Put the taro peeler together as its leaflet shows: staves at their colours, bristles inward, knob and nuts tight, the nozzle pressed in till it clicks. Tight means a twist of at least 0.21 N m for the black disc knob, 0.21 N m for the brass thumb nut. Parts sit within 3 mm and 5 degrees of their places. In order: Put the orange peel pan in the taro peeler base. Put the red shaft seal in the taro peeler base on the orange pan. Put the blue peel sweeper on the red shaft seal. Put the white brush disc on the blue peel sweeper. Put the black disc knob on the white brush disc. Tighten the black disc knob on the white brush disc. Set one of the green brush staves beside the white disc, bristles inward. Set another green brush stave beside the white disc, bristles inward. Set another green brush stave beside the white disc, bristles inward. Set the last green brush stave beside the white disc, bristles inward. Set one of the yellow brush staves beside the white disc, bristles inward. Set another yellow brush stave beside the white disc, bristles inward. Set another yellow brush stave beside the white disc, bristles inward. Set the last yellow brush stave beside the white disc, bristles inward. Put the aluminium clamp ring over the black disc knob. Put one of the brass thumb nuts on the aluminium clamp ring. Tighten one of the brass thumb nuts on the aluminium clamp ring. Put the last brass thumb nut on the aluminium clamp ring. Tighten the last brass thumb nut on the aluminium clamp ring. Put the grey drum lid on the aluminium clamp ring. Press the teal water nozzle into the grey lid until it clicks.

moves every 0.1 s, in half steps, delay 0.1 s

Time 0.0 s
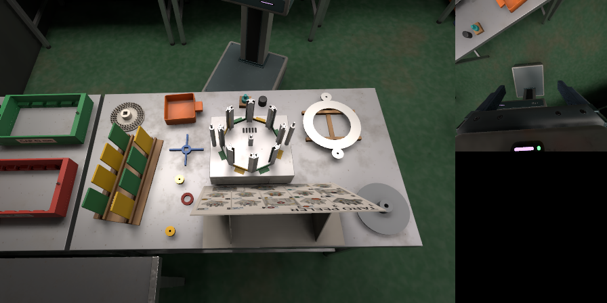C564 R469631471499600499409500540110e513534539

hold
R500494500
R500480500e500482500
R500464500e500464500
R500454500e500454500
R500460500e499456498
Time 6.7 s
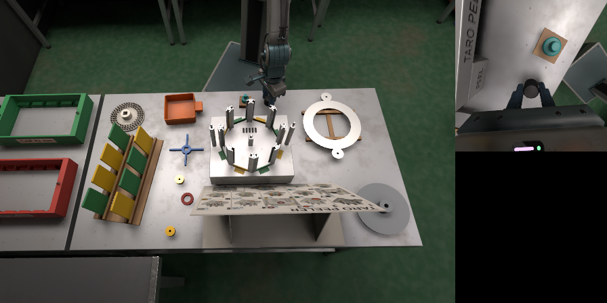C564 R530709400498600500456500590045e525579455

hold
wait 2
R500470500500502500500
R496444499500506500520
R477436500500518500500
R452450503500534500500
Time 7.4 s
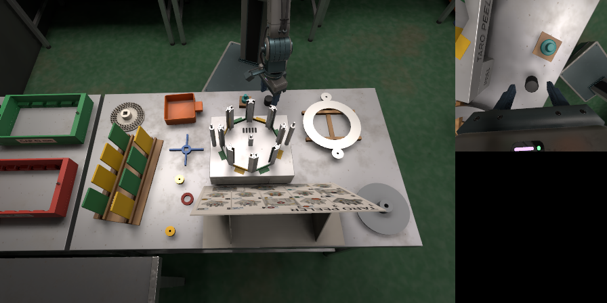C564 R529702399498600499459500591066e525575457

R424466502500554500500
R412482504500564500500
R420496504500556500500
R443504502500540500500
R468504501500520500500
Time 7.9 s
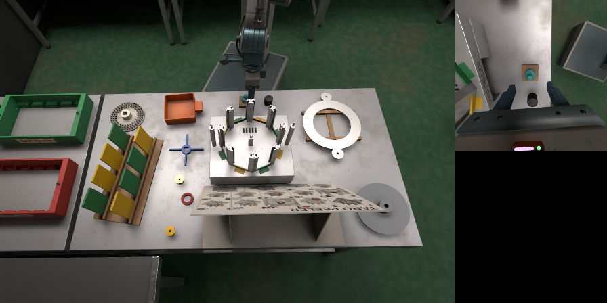C564 R510696401498600500503500600066e520569460

hold
R500500500500500500500
hold
hold
hold
R497522499
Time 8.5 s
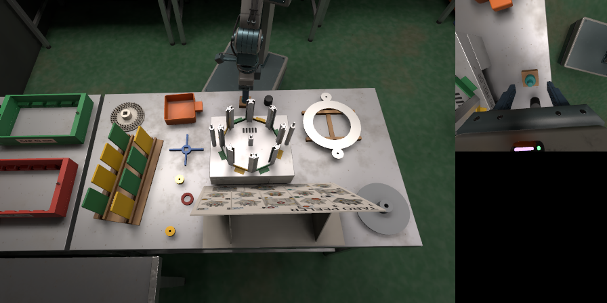C564 R507696401498600500509500600066e518570459

R497546497
R497560499
R499556498
R500542500
R499528498
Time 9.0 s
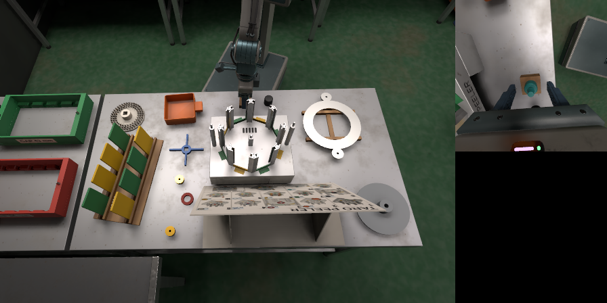C564 R507707401498600500509500600066e517578455

R500516500
hold
R503502501
R502500499500500500460
R500500500500500500460
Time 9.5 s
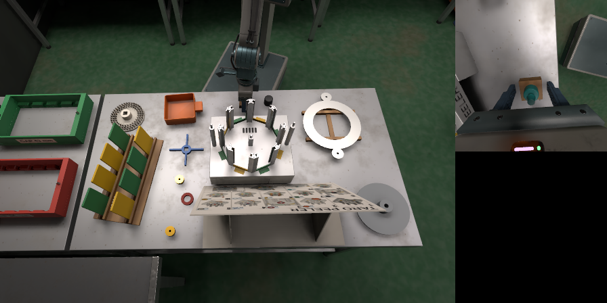C564 R507711400498600500509500600066e517581454

R498500501500500500460
R500500500500500500490
R500500500500500500490
R500500500500500500490
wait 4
R492476501
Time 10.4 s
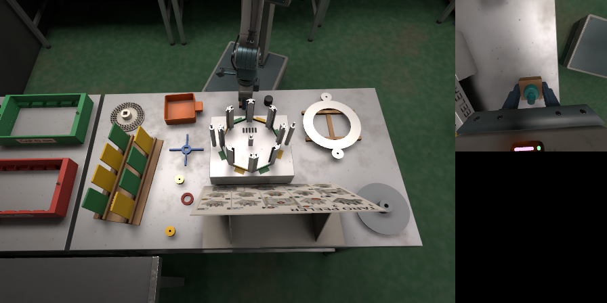C564 R507711400498600500509500600043e517581454

R481454501
R453448500499500498500
R426462502501500496500
R411486501501500496500
R415510501501500496500
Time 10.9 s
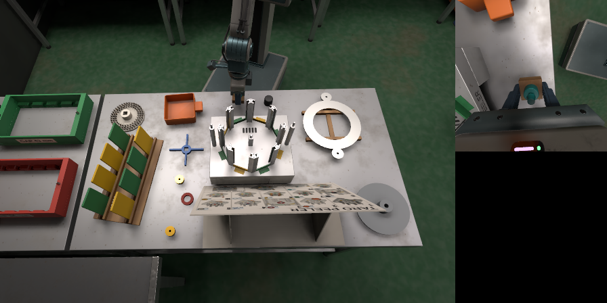C564 R498702401500600500509500600043e511575457

R443530502
R470538500
R491534499
R498526501
R500514500
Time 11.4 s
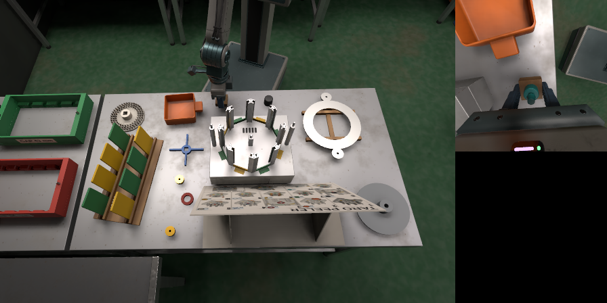C564 R485709401502600501509499600043e501580455

hold
hold
hold
R500500500500500500519
hold
hold
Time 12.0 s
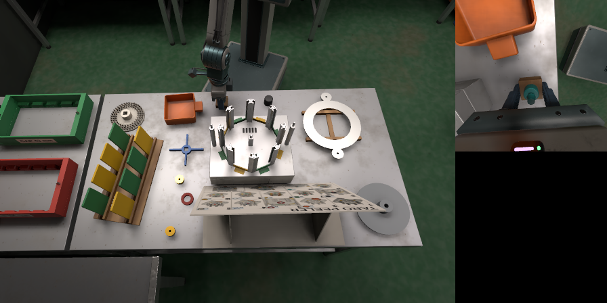C564 R485711401501600500509500600052e501582454

hold
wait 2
R500470500
R497440499498500501505
R483426494499496509500
R462434490501492519497
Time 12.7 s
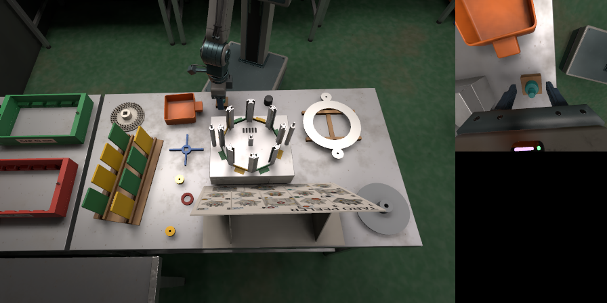C564 R485705400501600500509500600067e502577456

R434450477500486534500
R411464471500482547500
R416480473501482544500
R436490477502486533500
R464498488501492521500
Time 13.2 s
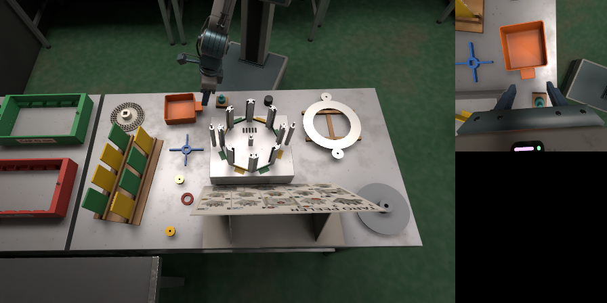C564 R469692395473596498497501600064e513575456

hold
R500500500499500503500
hold
R500504500
R498524501
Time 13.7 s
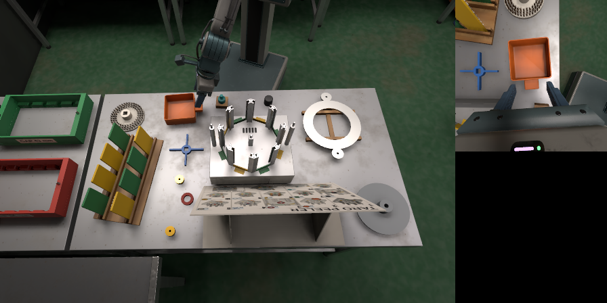C564 R464692393464593497493500600064e516577455

R497544499500502500500
R497558499
R497558499
R499546503
R500530500
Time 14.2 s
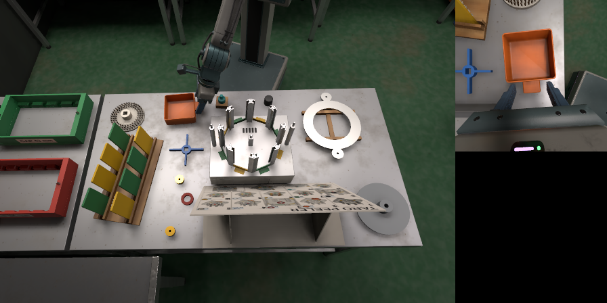C564 R464702393464593498494500600064e515585452

R502516499
R502508499
R501504502
hold
hold
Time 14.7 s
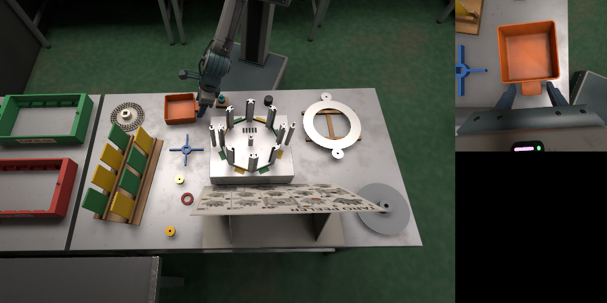C564 R464707393464593498494500600064e515589451

R500500500500500500460
R500500500500500500460
R500500500500500500460
R500500500500500500490
R500500500500500500490
R500500500500500500490
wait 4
R503460503500498500500
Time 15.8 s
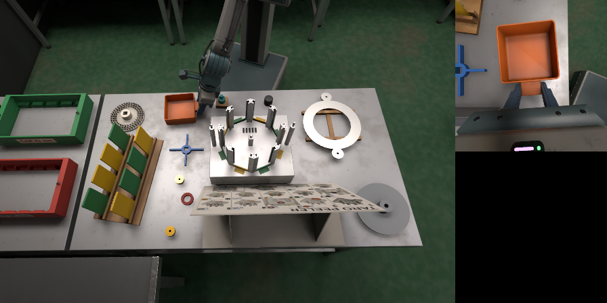C564 R464707393464593498494500600039e515589451

R508420505501492497500e495432527
R516384509502480495500e489402545
R526376514504468494500e488392555
R544376516504456494500e491388567
R561382520504444492500e490394576
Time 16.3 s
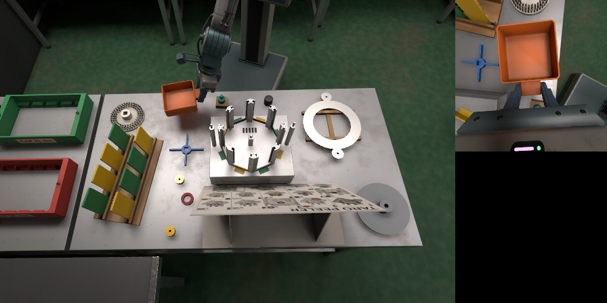C564 R468687395467594494481499598039e514571459

R575394526504432492500e488402583
R587402528504424492500
R595414531501416496500
R596428535497410497500
R591456533493412498500
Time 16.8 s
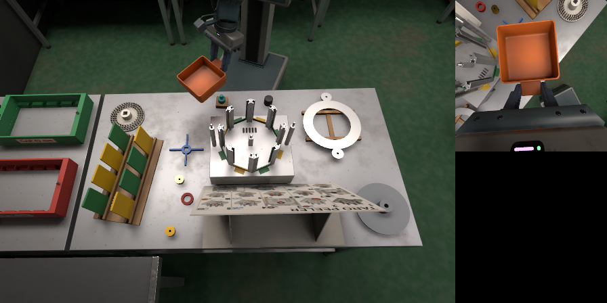C564 R489660401481596480427500569039e511546480

R581490528492420501500
R570538521491434503500
R557576517491448503500
R539606513494468502500
R522622507496484501500
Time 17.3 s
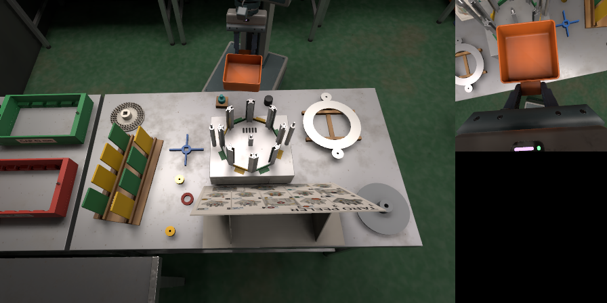C564 R510662408497594465400501510039e507541488

R510630498498494501500
R504630492
R495618493
R492602496
R496574499
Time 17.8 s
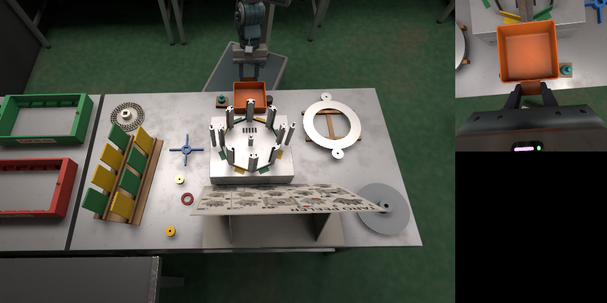C564 R513694408500593464400500502039e512559467

R497552503
R499526503
hold
R500498500
hold
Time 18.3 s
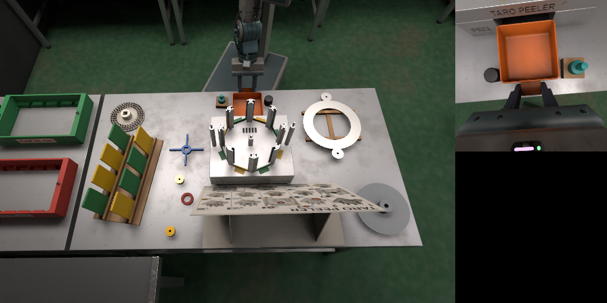C564 R512706408499593464400500502039e514568460

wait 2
R500500500
R498502501500498500500
R499504498
R498504494
R499500492
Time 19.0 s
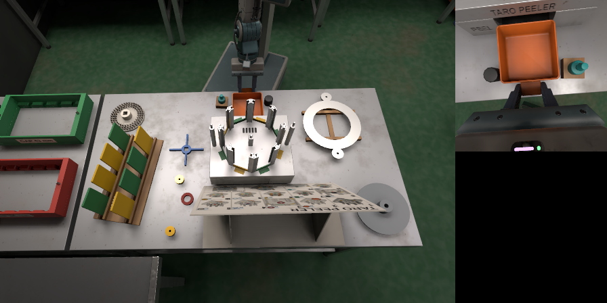C564 R512707408500593464400500501039e514569460

R499498492
R499498492
R498500490
R498500490
R499498492
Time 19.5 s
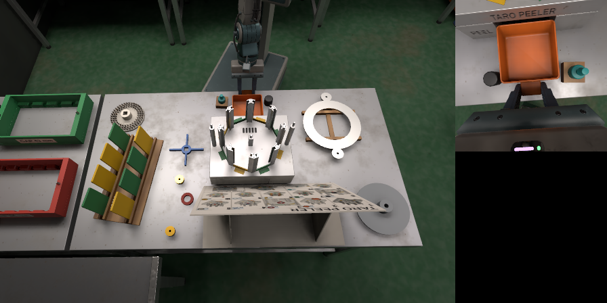C564 R512707406500593464400500501039e513569460

R501498496
hold
hold
hold
R499500473
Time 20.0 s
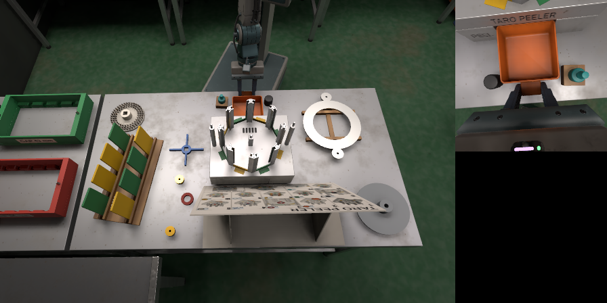C564 R512707404500593464400500501039e512570460

R498500448
R497500435
R499498439
R500498441
R500500441
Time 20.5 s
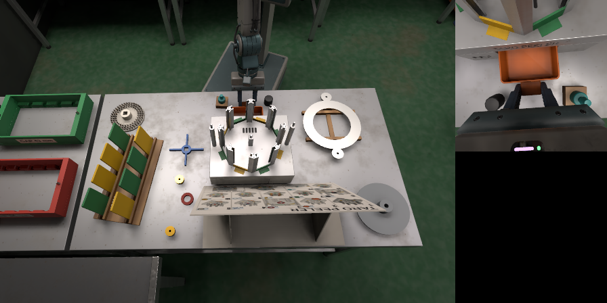C564 R512707391500594465400500501039e509574457

R500502449
R500500460
R500500477
hold
hold
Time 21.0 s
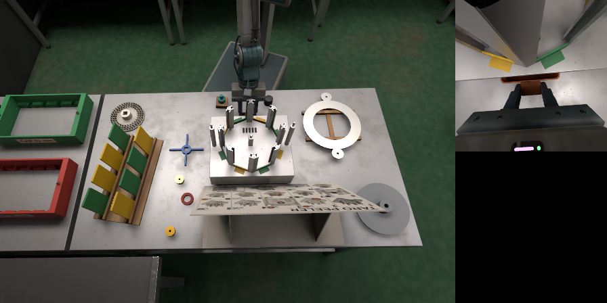C564 R512707381500593464400500502039e507580454

R500498500
hold
R501498496
R500498489
R500500487
R500500489
R500500489
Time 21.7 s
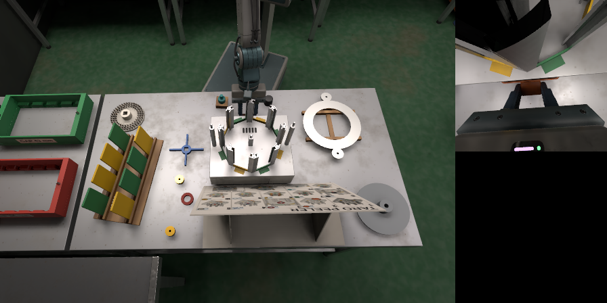C564 R512707379500593464400500501039e507581454

R500500489
hold
R500500500
hold
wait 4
R500498500500500500519
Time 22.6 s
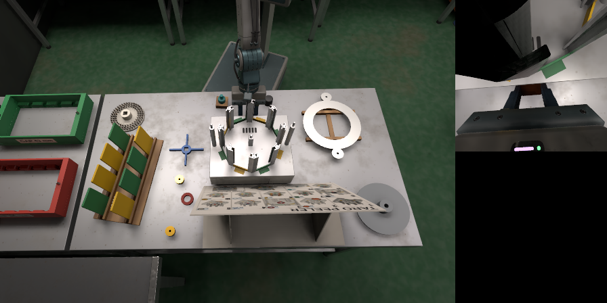C564 R512707378500593464400500502039e507582453

hold
R500500500
hold
hold
hold
R501478515
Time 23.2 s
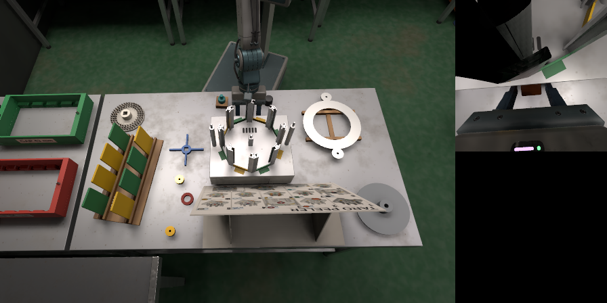C564 R512707378500593464400500502058e507582453

R501454527500500500508
R495440532504500499500
R481444530510502498500
R454456538521504499500
R431470551530506500500
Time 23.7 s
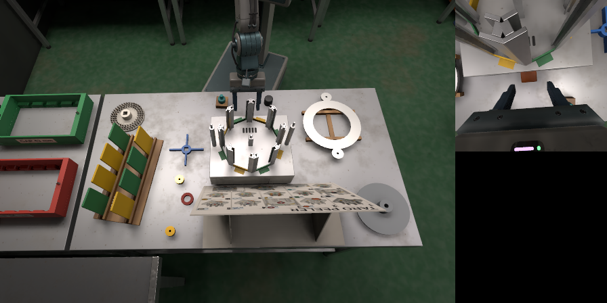C564 R510695384500595468400501502066e505572459

R417488564536508500500
R418504568538508499500
R435514556530504500500
R459516539519502499500
R480512522511502500500
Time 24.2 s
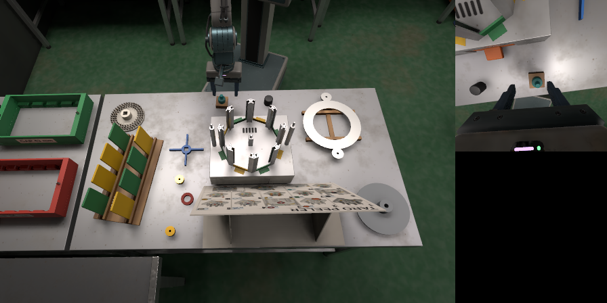C564 R491695399499600495400500508066e491570462

hold
hold
hold
R498522494
R495544493
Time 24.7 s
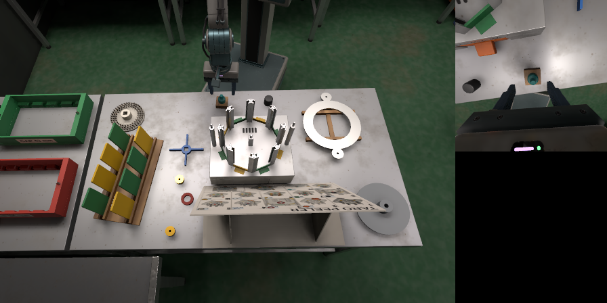C564 R490696401499600498400499508066e490571462

R493560494
R494560496
R495548498
R497532499
R500516500
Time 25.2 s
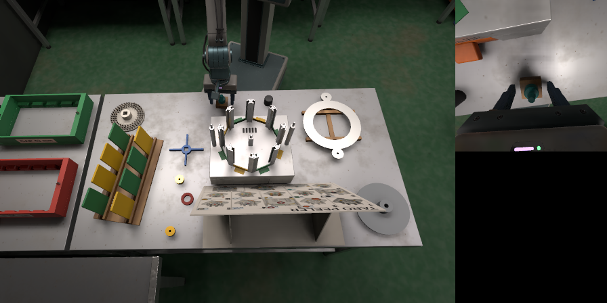C564 R489710399499600499400499508066e489581457

hold
R500502500
R500500500500500500460
R500500500500500500460
R500500500500500500460
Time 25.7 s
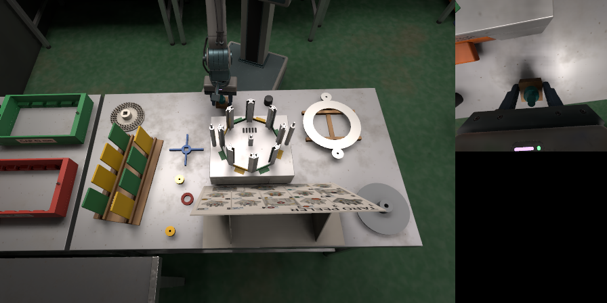C564 R489711399499600498400499508043e489583456

R500500500500500500490
R498500501500500500490
R500500500500500500490
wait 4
R509472501
R524450502
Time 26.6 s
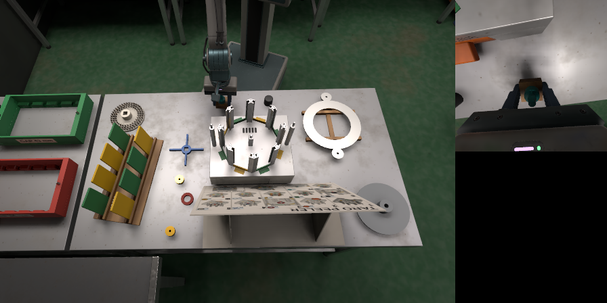C564 R489711399499600498400499508043e489583456

R551450499
R570476498
R567510497
R549534499
R524542502
